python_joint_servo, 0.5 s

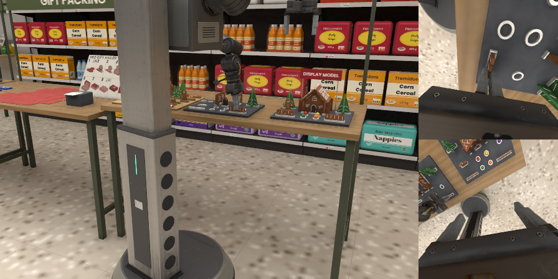R joints -30 140 34 126 -57 29 162, 423 -342 1248, 0 0 -100, 0 -100 0, 110. L joints 74 -1 -110 91 -60 -19 104, 416 -42 893, 4 -17 -98, 97 26 0, 5. Torso joints 885. Base. Camera -990 -1055 1285, 73 61 -31, 65 -76 0
right.servo_j([-0.522, 2.450, 0.588, 2.191, -0.997, 0.501, 2.829])
right.gripper.move(0.110)
left.servo_j([1.288, -0.017, -1.925, 1.591, -1.048, -0.333, 1.813])
left.gripper.move(0.005)
torso.move(0.885)
base.move(0.000, 0.000, 0.000)

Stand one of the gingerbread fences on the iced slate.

left.servo_j([1.288, -0.017, -1.925, 1.590, -1.048, -0.332, 1.812])
left.gripper.move(0.020)
